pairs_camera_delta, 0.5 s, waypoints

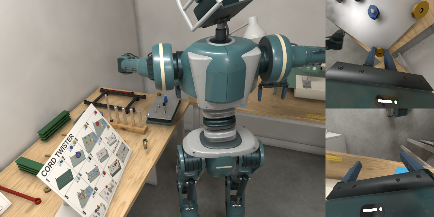R 561 -56 1391, 7 83 55, -100 8 2, 110. L 90 -82 1575, 7 83 55, -20 -53 82, 25. Base. Camera 869, -7 -83 -55

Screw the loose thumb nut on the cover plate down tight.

R: position x=+0 y=+0 z=+0 | L: position x=+0 y=-1 z=+0 rotation rx=+4.3 ry=+49.4 rz=+32.6 grip=-4 | base forward=+0 left=+0 turn_left=+0.0
